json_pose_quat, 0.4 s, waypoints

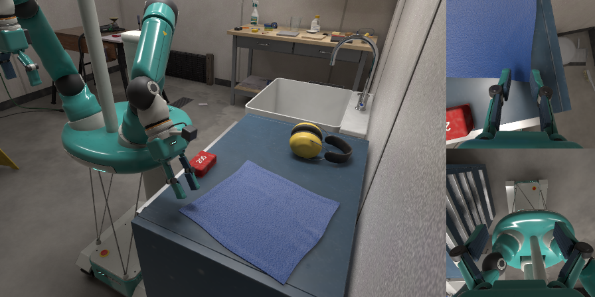R 365 66 228, 0 0 -100, 0 -100 0, 96. L 361 574 63, 12 51 -85, 97 -23 0, 30. Camera 776 876 491, -76 -38 -53, -46 89 2
{"right": {"position": [0.365, 0.066, 0.228], "rotation": [0.000, -1.000, 0.000, 0.000], "gripper": 0.096}, "left": {"position": [0.361, 0.574, 0.063], "rotation": [0.170, -0.753, -0.597, -0.217], "gripper": 0.030}}

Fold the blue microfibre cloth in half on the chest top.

{"left": {"position": [0.361, 0.574, 0.023]}}
